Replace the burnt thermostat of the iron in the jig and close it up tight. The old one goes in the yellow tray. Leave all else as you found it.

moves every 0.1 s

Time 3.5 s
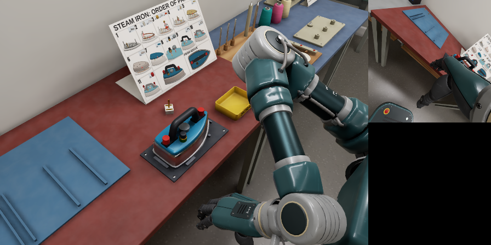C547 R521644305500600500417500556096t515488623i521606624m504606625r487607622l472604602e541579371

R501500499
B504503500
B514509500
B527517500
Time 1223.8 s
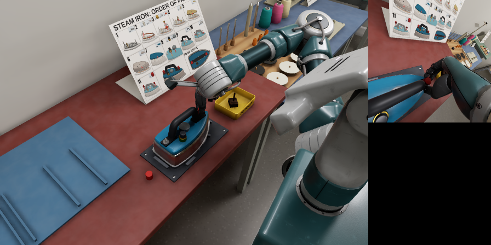C547 R514650408500600500502500600019t515526624i525560626m506561626r490543556l478542551e585594422

Ri500511499m500508500r500497503l500500503
Rt500499500i499508499r500498506l500499503
Rt500502500i499503500l501498506
R500499499500499500500r500500503
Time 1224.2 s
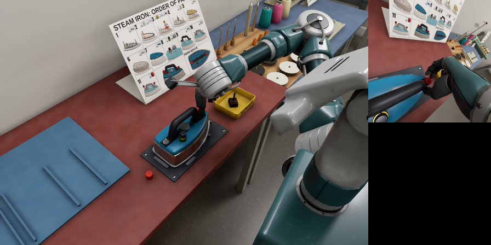C547 R514650408500600500501500600029t515525624i524569625m506568626r490540562l479540556e585594422

R500499499500492500500r500500502l500500503
R500500498500485501500r500500502l500500502
R500500499501482501500r500500502
R500499499501481500500r500500502
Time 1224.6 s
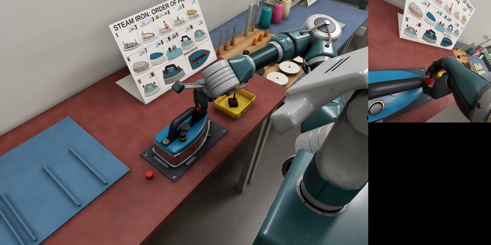C547 R514650408500600500480500598028t515526624i524568625m506568626r490540564l479539559e591597422

R499499498500480500500r500500502
R500499498500480500500
R500499499500481500500
R500500499500482501500
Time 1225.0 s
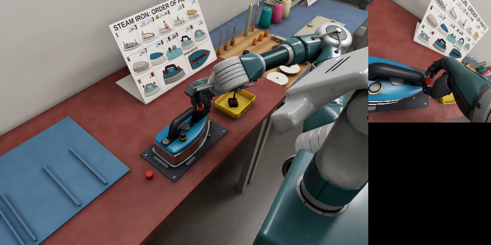C547 R514650408500600500452500588028t515526624i524568625m506568626r490540566l479539559e600602421

R500500498500481501500
R500499498500481500500
R500499498500481500500
R500500498500481501500
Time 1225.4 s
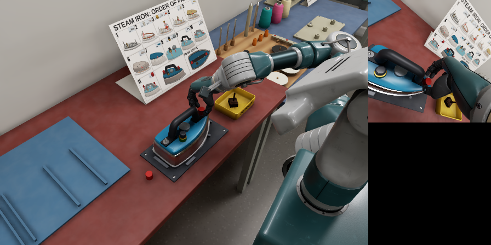C547 R513650408500600500429500570028t515526624i524568625m506568626r490540566l479539559e608608419

R501500499500481501500
R500499499500481500500
R500499499500481500500
R500500499500482500500
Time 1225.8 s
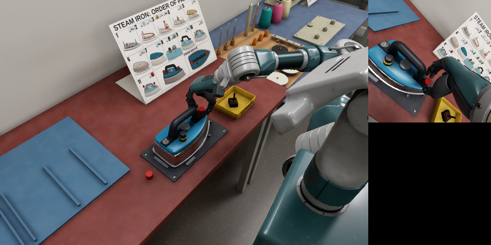C547 R513650408500600500412500548028t515526624i524568625m506568626r490540566l479539559e614613417

R500500498500489500500
hold
hold
hold
Rt500502500i500497500m500497500
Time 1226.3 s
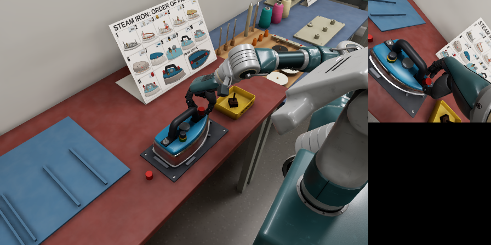C547 R513650408500600500409500542027t515526624i524568625m506568626r490540566l479539559e616614417

Rt500504500i500495500m500494500
Rt500504500i500495500
Rt500504500i500495500m500494500
Rt500499500i500495500m500494500
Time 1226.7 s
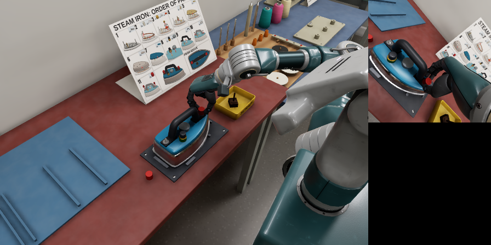C547 R513650408500600500409500542018t515529624i524562625m506561626r490540566l479539559e616614417

Ri500495500m500494500
Ri500495500m500499499
Ri500495500
R501500499500501500500i500494500
